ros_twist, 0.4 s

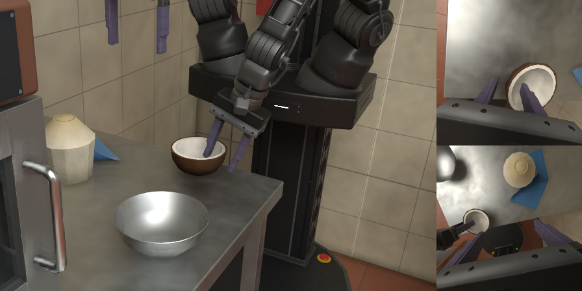R 418 -197 265, 0 0 -100, 0 -100 0, 110. L 412 12 46, 0 -31 -95, 0 -95 31, 51. Camera 1314 420 532, -83 -38 -42, -44 90 6

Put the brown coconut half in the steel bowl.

right_twist: {linear: {x: 0.000, y: 0.000, z: 0.000}, angular: {x: 0.00, y: 0.00, z: 0.00}}
right_gripper: {position: 0.110}
left_twist: {linear: {x: -0.001, y: -0.001, z: -0.001}, angular: {x: 0.00, y: 0.01, z: 0.00}}
left_gripper: {position: 0.000}
